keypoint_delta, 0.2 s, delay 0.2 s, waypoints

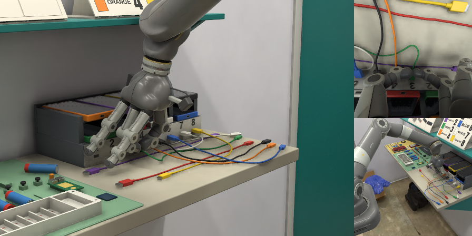R -85 332 1180, -22 97 9, -61 -7 -79, 0, tips 0 -13 158, 30 117 164, 0 8 160, -30 117 164. Camera 352, 0 22 98, 100 1 0

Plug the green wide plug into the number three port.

R494499506498500501498500501t500502500i500503498m500496498r500503498
